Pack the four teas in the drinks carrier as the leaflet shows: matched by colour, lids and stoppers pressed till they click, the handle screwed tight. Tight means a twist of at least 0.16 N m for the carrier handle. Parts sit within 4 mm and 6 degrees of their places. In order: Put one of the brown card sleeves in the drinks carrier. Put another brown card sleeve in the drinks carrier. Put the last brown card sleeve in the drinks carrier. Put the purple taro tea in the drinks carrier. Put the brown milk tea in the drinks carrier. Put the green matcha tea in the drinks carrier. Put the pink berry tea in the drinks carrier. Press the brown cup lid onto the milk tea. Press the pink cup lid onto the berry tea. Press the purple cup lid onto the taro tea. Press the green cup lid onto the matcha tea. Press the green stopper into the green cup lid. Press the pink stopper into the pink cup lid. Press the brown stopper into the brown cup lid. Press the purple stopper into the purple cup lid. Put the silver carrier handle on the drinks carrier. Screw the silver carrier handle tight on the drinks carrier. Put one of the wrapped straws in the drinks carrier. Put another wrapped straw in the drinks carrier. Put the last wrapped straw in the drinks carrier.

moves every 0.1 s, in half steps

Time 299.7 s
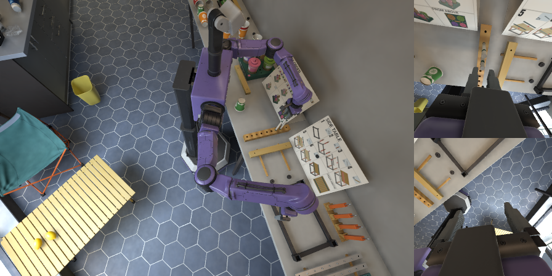C566 R571710268500600500484500401094e498688290 L620758404500600500521500402023e591698483

L497532501
L496548502
L499554502e502530501
L500554500e500530500
L500550500e499530502
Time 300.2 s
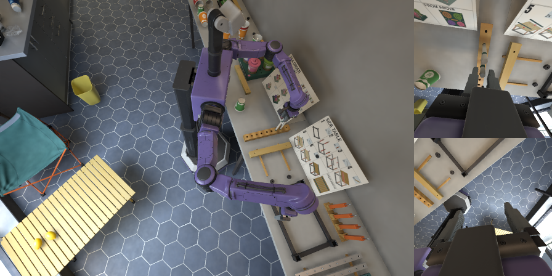C566 R571710268500600500484500401094e498688290 L619768404499600500521500402023e592702482

L500534500
hold
hold
L500502500499500497485
hold
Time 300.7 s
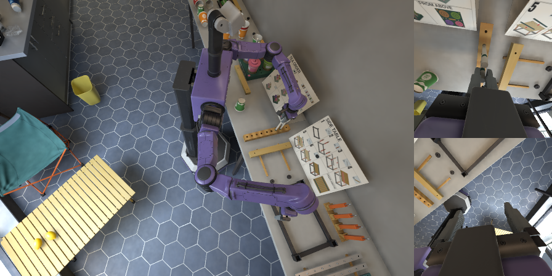C566 R571710268500600500484500401094e498689291 L619771404500600500521500402011e592705482

hold
hold
L499498502
L499482502500500500496
L500462500
L500438500e500466500
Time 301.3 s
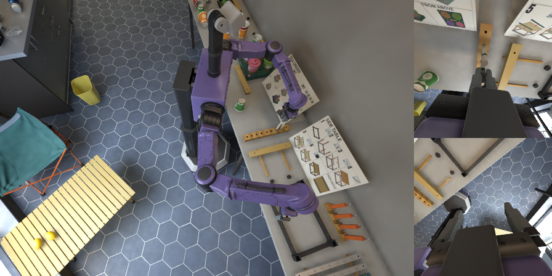C566 R571710268500600500484500401094e498689291 L619768404501600500521500402011e592703483

L500422500e499462502
L500420500e498462503
L499430502e498464499
L498452499e498476499
L500474500
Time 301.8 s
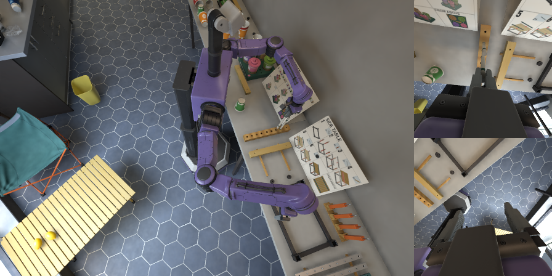C566 R571710268500600500484500401094e498689290 L619755404501600500521500402011e591696483

L500490500
hold
hold
L497496521500492500500
L495492545500484500500
L492486583500472500500e492486583
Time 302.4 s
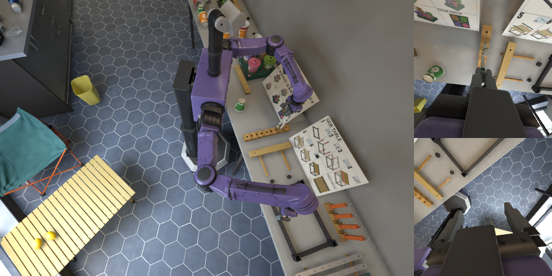C566 R571710268500600500484500401094e498688290 L619754406501600500524500403011e591695486

L488482613499464502500e483480610
L485478634499456502500e473478623
L485476646501452503500e461476632
L483476650501450503500e449480632
L482476651502450501500e439484629
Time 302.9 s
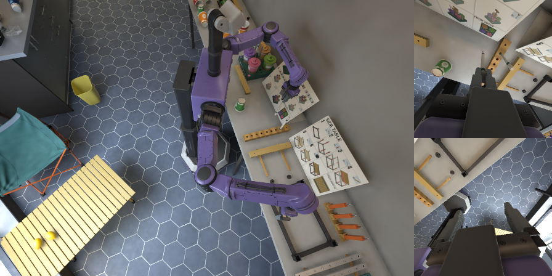C566 R571710268500600500484500401094e498688290 L617749431501600499550499413011e586691510

L482478651502450501500e431492624
L482478651502450501500
L484476652501450503500
L484476652501448503500
L482476651501448503500e403518596
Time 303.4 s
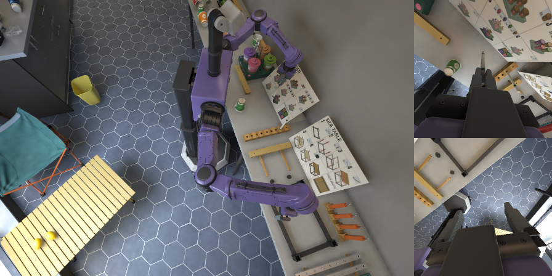C566 R571710268500600500484500401094e498688290 L614745461501600499576499435011e570689533

L482476651502450501500
L482476651502450501500
L484476652502450501500
L483478654501450503500
L483478654501450503500
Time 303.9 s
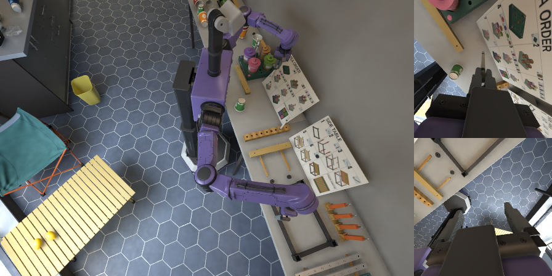C566 R571710268500600500484500401094e498688290 L611740487501600499592499462011e550695549

L484478652502448501500
L484478652502448501500
L482478651502448501500
L483478654502450501500
L482480651502450501500
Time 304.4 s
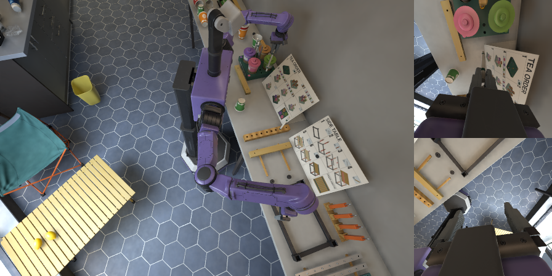C566 R571710268500600500484500401094e498688290 L607735520501600499600499499011e534703555

L483486645502452501500e451518509
L487514619502460501500e457512507
L491546592502470501500
L495586557
L499608530
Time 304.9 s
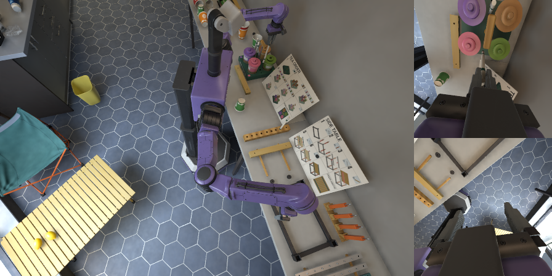C566 R571710268500600500484500401094e498688290 L605740542500600500597500524011e525707556

L499610513
L500592504
L499558502
L500530500
hold
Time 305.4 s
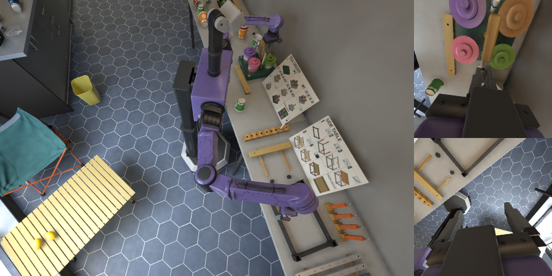C566 R571710268500600500484500401094e498688290 L605756544500600500597500525011e522709556

hold
hold
hold
L499512502
L499524502
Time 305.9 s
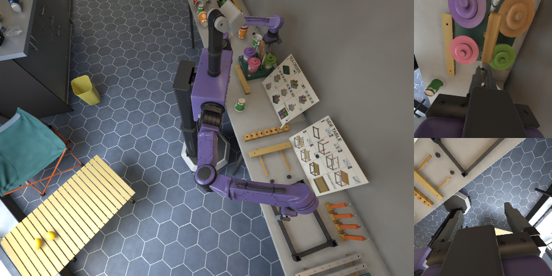C566 R571710268500600500484500401094e498688290 L605757544500600500597500525011e522709556

L499532502
L500536500
L500542500
L500548500
L500550500
